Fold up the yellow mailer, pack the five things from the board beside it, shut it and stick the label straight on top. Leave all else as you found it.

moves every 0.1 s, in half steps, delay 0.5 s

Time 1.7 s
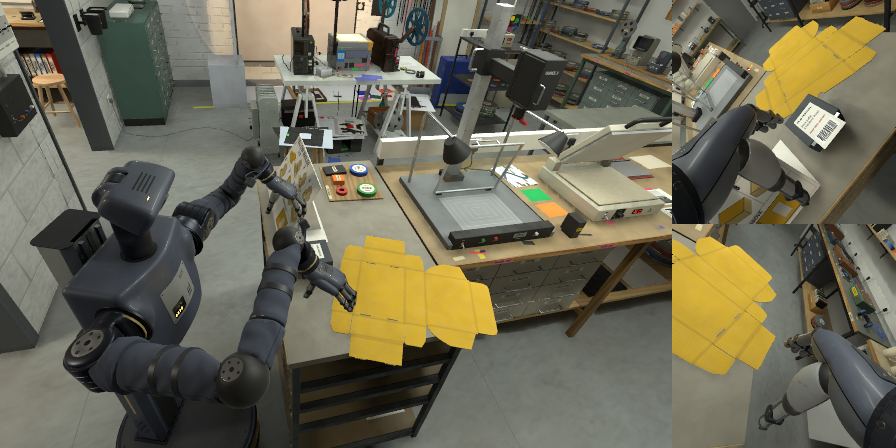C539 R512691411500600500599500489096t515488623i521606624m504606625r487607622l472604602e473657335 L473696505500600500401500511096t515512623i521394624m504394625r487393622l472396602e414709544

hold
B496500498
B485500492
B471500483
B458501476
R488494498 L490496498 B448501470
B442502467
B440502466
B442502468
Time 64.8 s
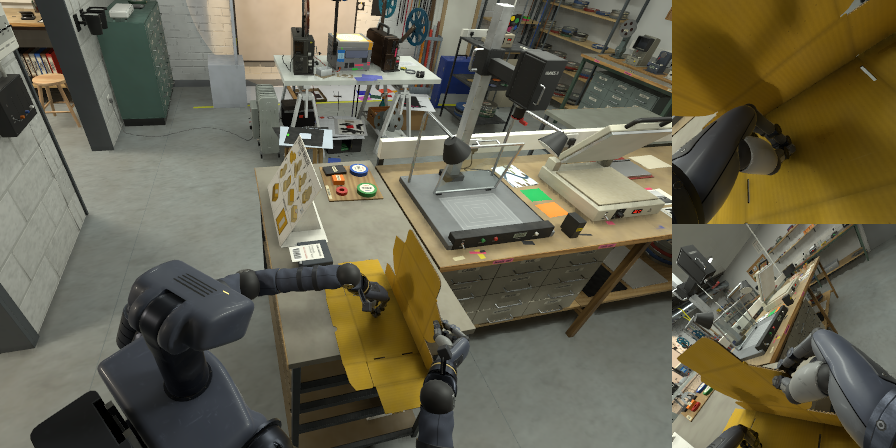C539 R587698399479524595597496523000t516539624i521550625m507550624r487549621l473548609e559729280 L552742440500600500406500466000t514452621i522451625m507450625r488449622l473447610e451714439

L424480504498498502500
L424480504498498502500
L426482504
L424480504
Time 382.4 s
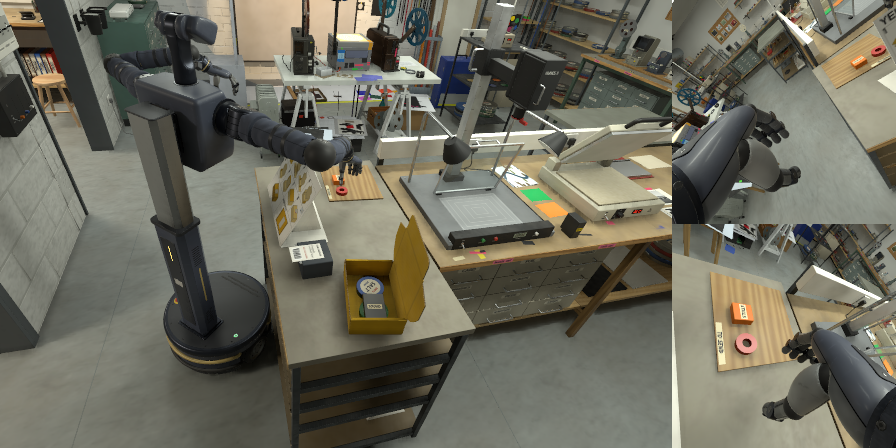C539 R527706591500600500540500592077t515501624i521593625m504593625r488593622l473594607e503632496 L389662679516599506407517467043t515483624i521424625m504424625r487424621l472421610e280633659

R490514566502470500500
R497528562500478500500
R503540560500484500500
R505542560500486498500
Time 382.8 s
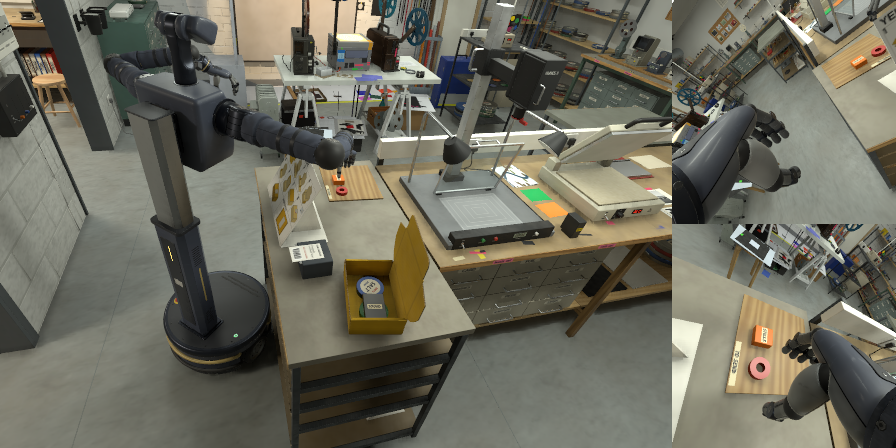C539 R522706604500600499513501599077t515501624i521593625m504593625r488593622l473594607e510636507 L389662679516599506407517467043t515483624i521424625m504424625r487424621l472421610e280633659

R507540560500488498500
R507538556500490500500
R505536550502490500500
R505530540502492500500e503516546
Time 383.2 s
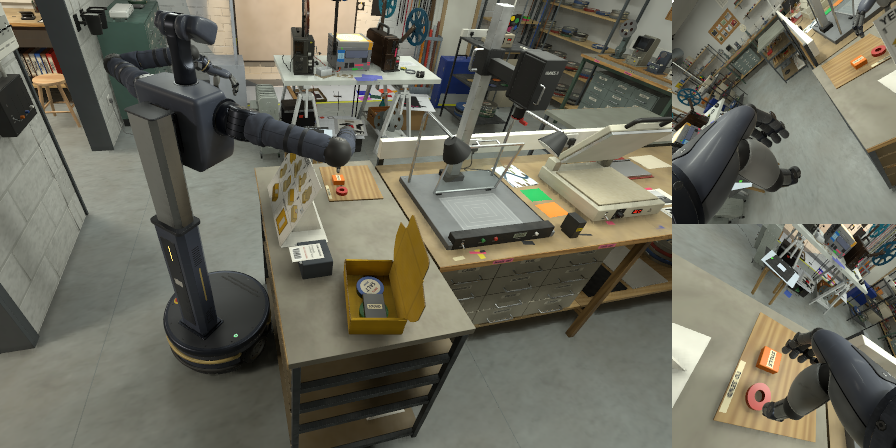C539 R520712620499600500491500600077t515501624i521593625m504593625r488593622l473594607e515642521 L389662679516599506407517467043t515483624i521424625m504424625r487424621l472421610e280633659

R503522530500494500500
R500510516
hold
hold
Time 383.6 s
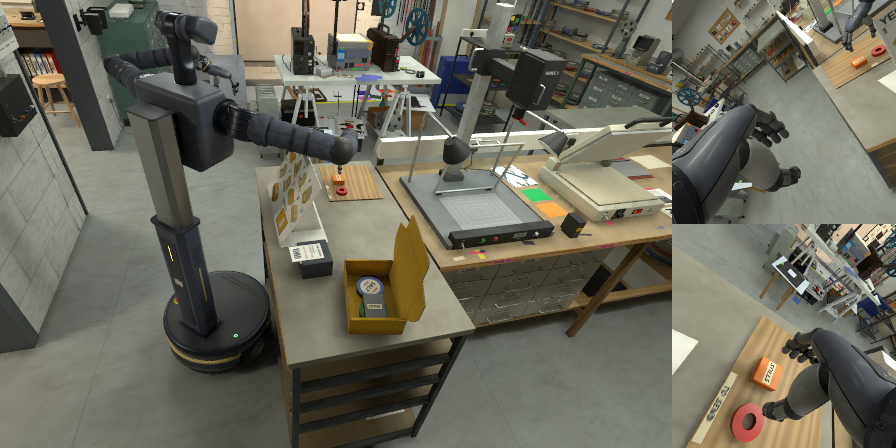C539 R521720631500600499483501599077t515501624i521593625m504593625r488593622l473594607e517648535 L389662679516599506407517467043t515483624i521424625m504424625r487424621l472421610e280633659

hold
R502500500
hold
R500506500
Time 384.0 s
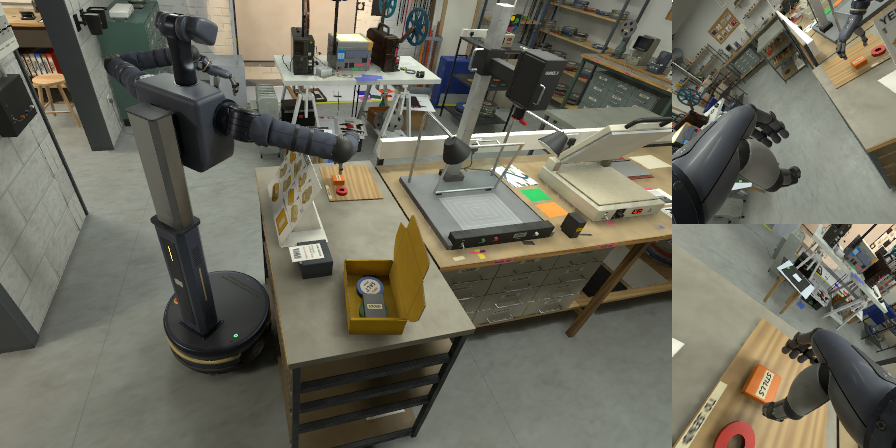C539 R522724637500600499480500598077t515501624i521593625m504593625r488593622l473594607e517650540 L389662679516599506407517467043t515483624i521424625m504424625r487424621l472421610e280634659

R500512500
R502522500
R504528500
R504532500
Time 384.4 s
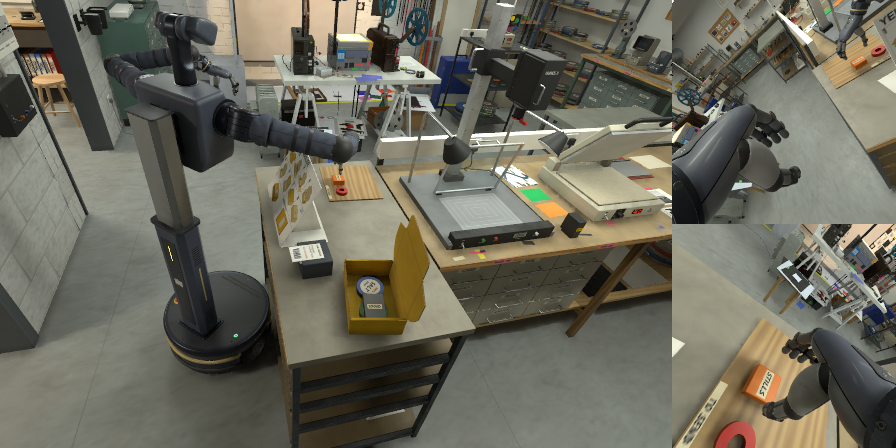C539 R522724637500600500480500598077t515501624i521593625m504593625r488593622l473594607e517650540 L389662679516599506407517467043t515483624i521424625m504424625r487424621l472421610e280634659

R502532500
R500532498
R500532498
R500532500
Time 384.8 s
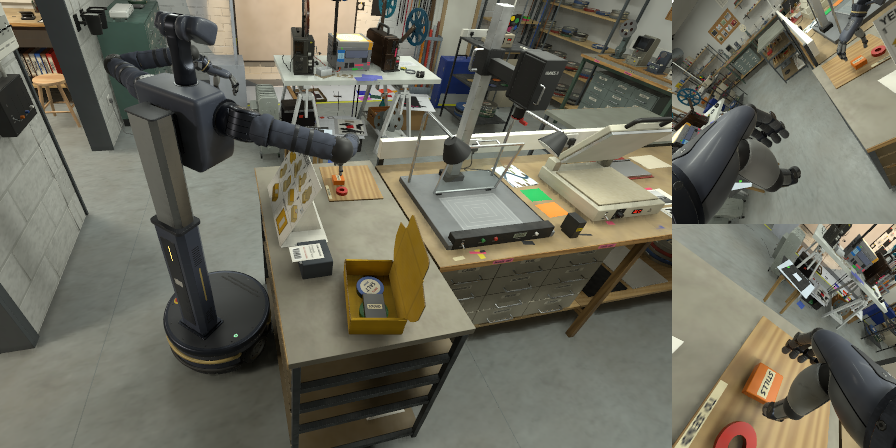C539 R522727636500600500480500598077t515501624i521593625m504593625r488593622l473594607e517652541 L389662679516599506407517467043t515483624i521424625m504424625r487424621l472421610e280634659

R500532500
R502524500
R502518500
R500508500
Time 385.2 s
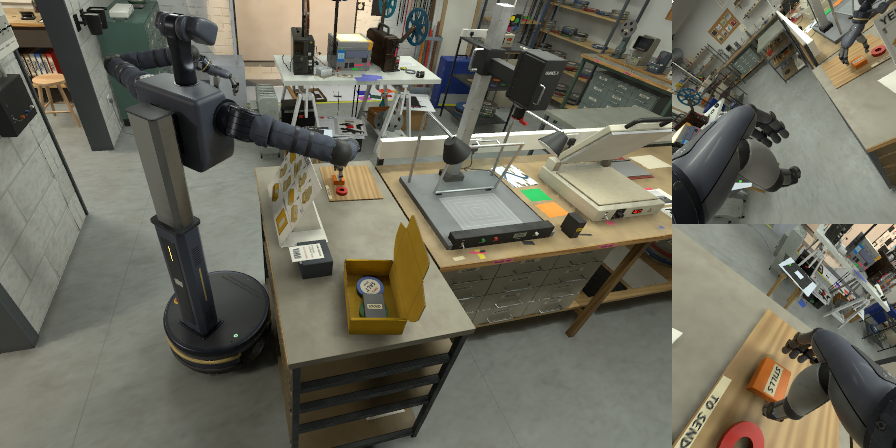C539 R523735636500600500480500598077t515501624i521593625m504593625r488593622l473594607e516655542 L389662679516599506407517467043t515483624i521424625m504424625r487424621l472421610e280634659

hold
hold
hold
Rt500509500i500491500m500492500r499493500l500492502
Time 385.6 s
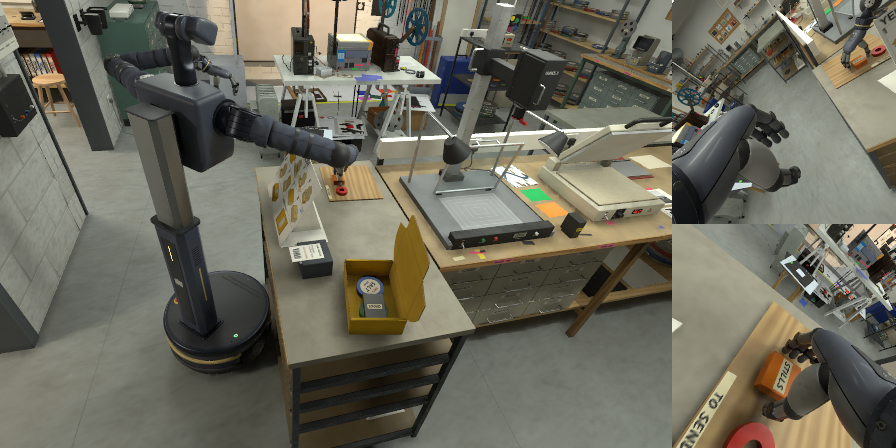C539 R523741636500600500480500598077t515501624i521593625m504593625r488593622l473594607e515658544 L389662679516599506407517467043t515483624i521424625m504424625r487424621l472421610e280634659

Rt500512500i500488500m500488500r499489500l500488502
Rt500512500i500488500m500488500r500489500l499488501
Rt500505500i500498500r500493500l499496499
Rt500510499i500494499r500494500l499498499
Rt502527495i500486498m500495499
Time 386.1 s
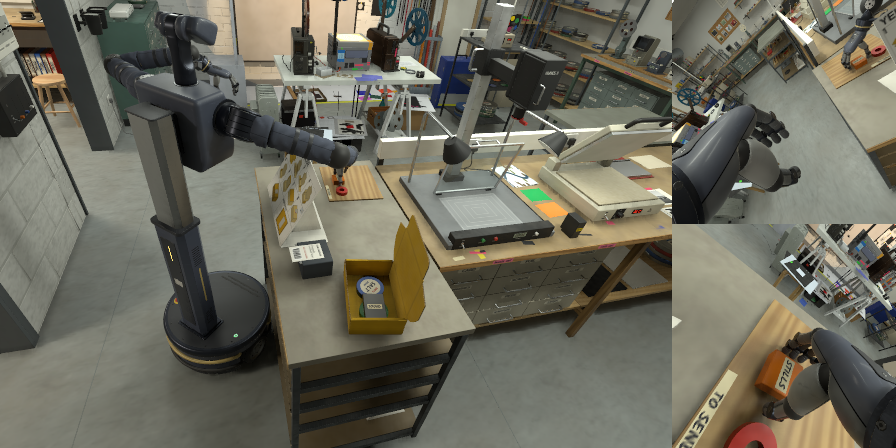C539 R523741636500600500480500598076t515502624i521592625m504592625r488593622l473593608e515658544 L389662679516599506407517467043t515483624i521424625m504424625r487424621l472421610e280634659

Rt503543487i499477496m500489497r501494499
Rt503543485i499476495m500488496r501493498
Rt503545484i500472494m500485496l500496500
Rt503543485i500473494
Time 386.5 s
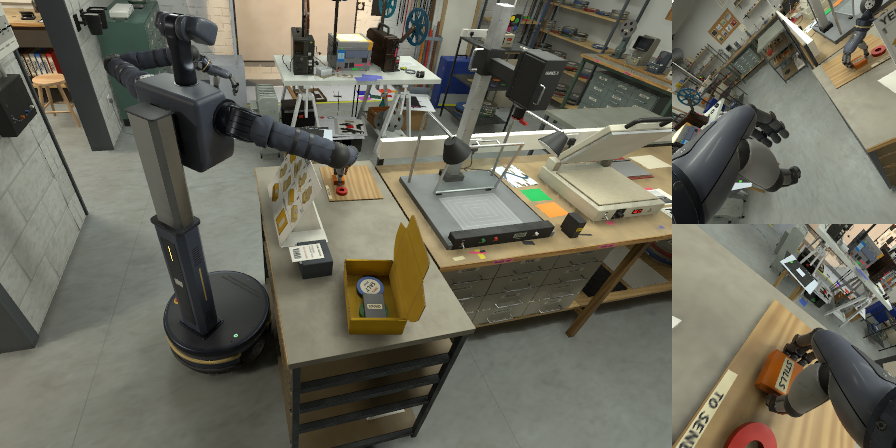C539 R523741636500600500480500598053t515513624i521581625m504580625r487580622l472580609e515658544 L389662679516599506407517467043t515483624i521424625m504424625r487424621l472421610e280634659

Rt502539487i500475495m501486497r500494499
Rt501534490i500479496m501488498r500495500
Rt500527494i500483498m500491499r500496500
Rt499522495i500485498m500492499
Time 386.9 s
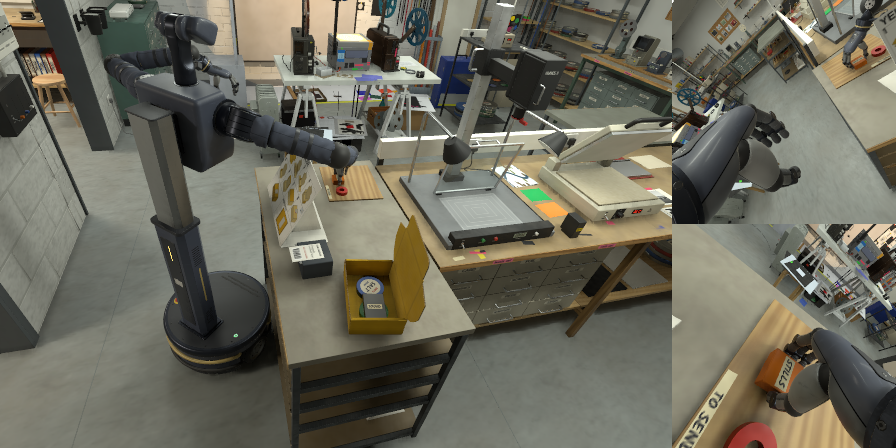C539 R523741636500600500480500598049t516517624i521580625m504580625r487579621l472578609e515658544 L389662679516599506407517467043t515483624i521424625m504424625r487424621l472421610e280634659

Rt498519497i500487499m500493499r500497499
R500492500t498518497
R500480500t500525495i499485498m500492498r500496499
R500462498t503538489i499480496m500489497r501495500
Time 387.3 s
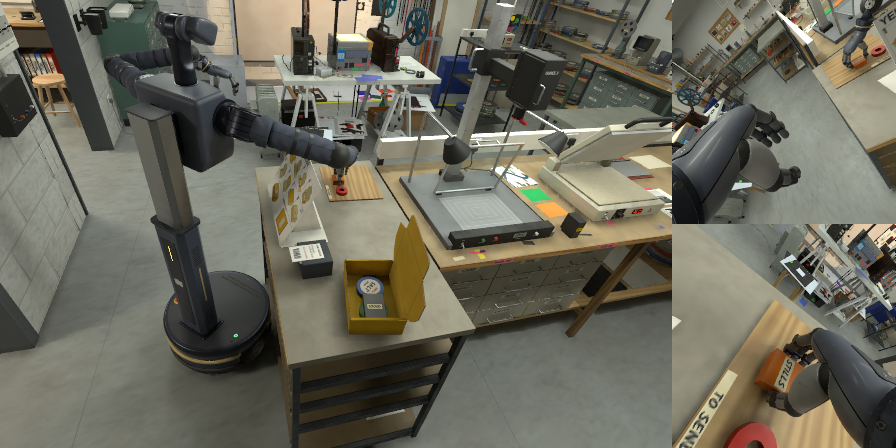C539 R523741636500600500480500598049t516516624i521580625m504580625r487579622l472575609e515658544 L389662679516599506407517467043t515483624i521424625m504424625r487424621l472421610e280634659

R498446496t504546484i499475494m500487497r501494500e508468482
R498436486500504500500t504547483
R495434474500508500500t504547482i500473493m501485496r500493499l500498500
R493436462500510500500t504546483
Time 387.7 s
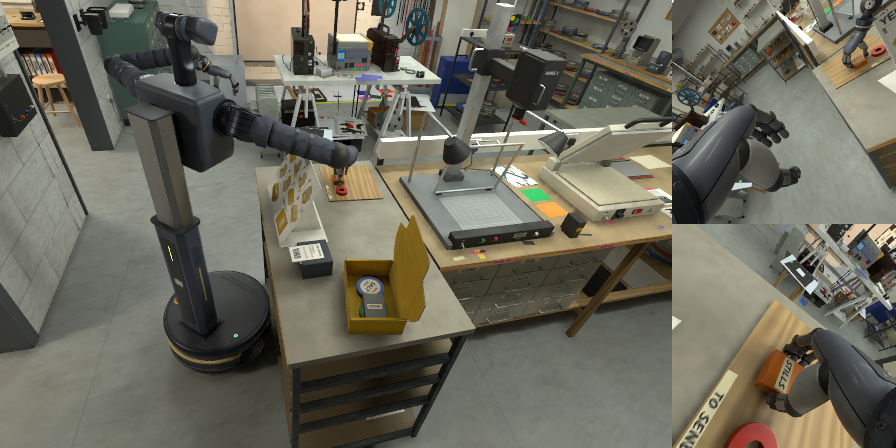C539 R523740636500600499480500598050t514514625i521579626m504579625r487579621l472575609e515657543 L389662679516599506407517467043t515483624i521424625m504424625r487424621l472421610e280634659

R489438454500510500500t503542485i500475494m501486496r500494499
R489442452500512500500t502538488i499477495m500487497
R491446452500514500500t502534490i499480496m500489497r500495499
R499456448500520500500t501531492i499482497m500490498
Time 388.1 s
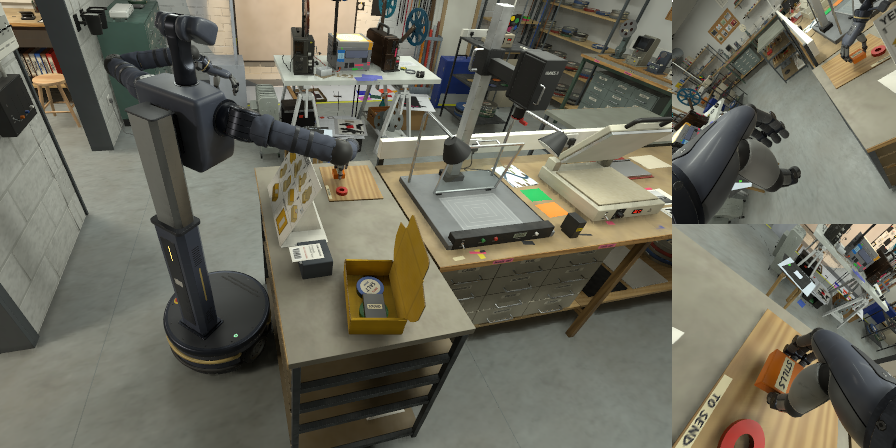C539 R522728634500600500482500598049t515516624i521579625m504579625r488579622l472575609e517650537 L389662679516599506407517467043t515483624i521424625m504424625r487424621l472421610e280634659

R509470440500526502500t501529493i500483497r500496499
R518482432500532502500m500491498
R522490425500538500500t501528494i500484497
R522494425500540500500t501531493i500482497m501490498
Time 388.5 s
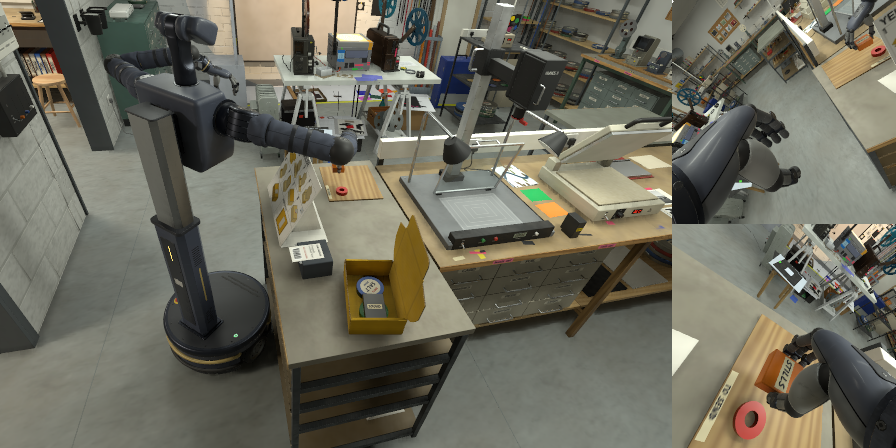C539 R520714623501600500492500600049t515515624i521579625m504579625r487579622l472573609e516643524 L389662679516599506407517467043t515483624i521424625m504424625r487424621l472421610e280634659

R522494425500538502500t502535491i500480497m501489498
R522494425498538502500t502537490i500479496
R522494425498538500500t502538489m500489497
R522494425500540500500
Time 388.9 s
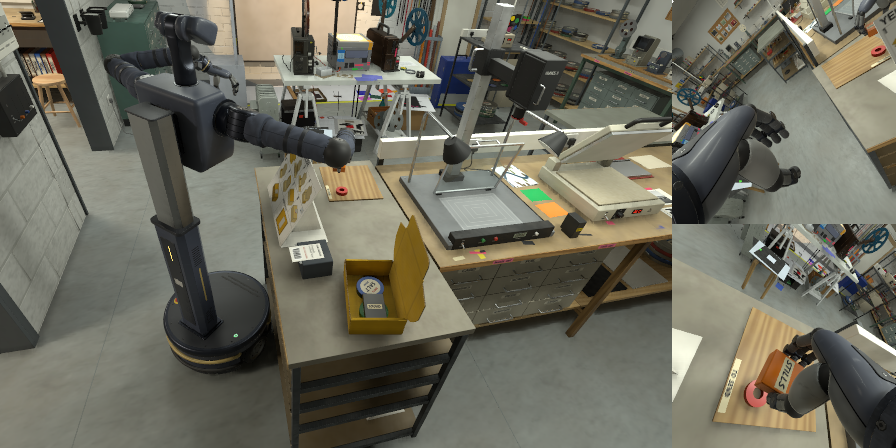C539 R523709611500600500512500599049t515515624i521579625m504579625r487579621l472573609e511638509 L389662679516599506407517467043t515483624i521424625m504424625r487424621l472421610e280634659

R522496425500540500500t502537490e463486451
R522496425498538500500
R524494425500538500500
R524496425500538500500t502536490i499480496
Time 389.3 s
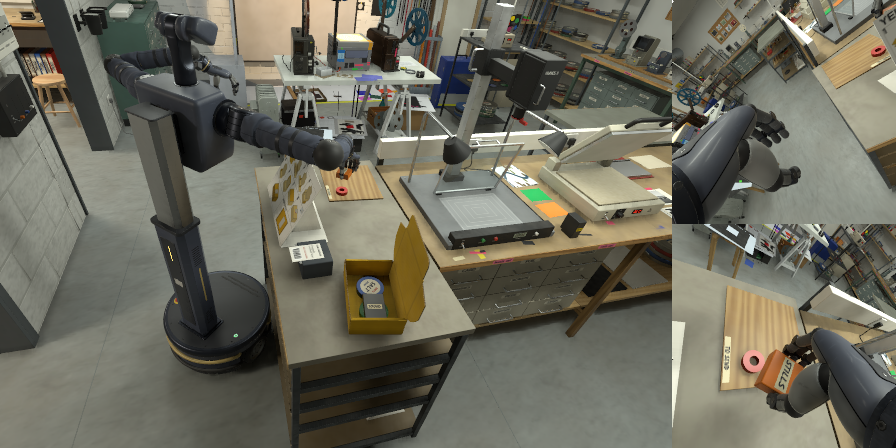C539 R528708595500600500540500592049t515515624i521578626m504579626r487579621l472573609e504632496 L389662679516599506407517467043t515483624i521424625m504424625r487424621l472421610e280634659

R524494427498540500500
R524494427498540500500
R522496427500538500500
R518496426500534500500
